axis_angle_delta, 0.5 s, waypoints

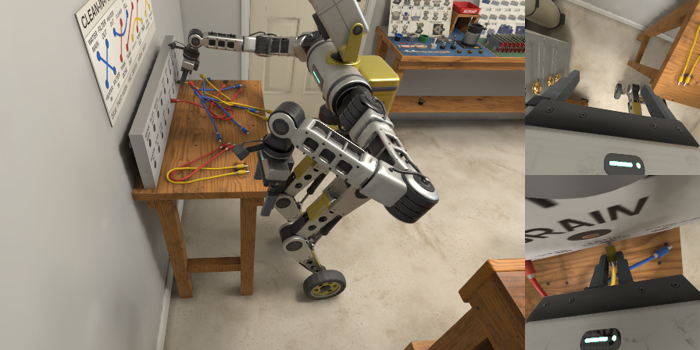R 563 -495 850, 37 -3 -93, -8 -100 0, 16. L 337 380 1012, 20 0 -98, 0 -100 0, 110. Base. Camera 442 920 1590, -14 -71 -69, -99 15 4

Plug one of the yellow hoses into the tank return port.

right position: 1.3 -0.1 0.1; rotation: -0.40 -0.91 0.10 0.4; gripper: 0.0
left position: 0.0 0.0 0.0; rotation: 0.01 1.00 0.08 0.5
base: 0.0 0.0 0.0
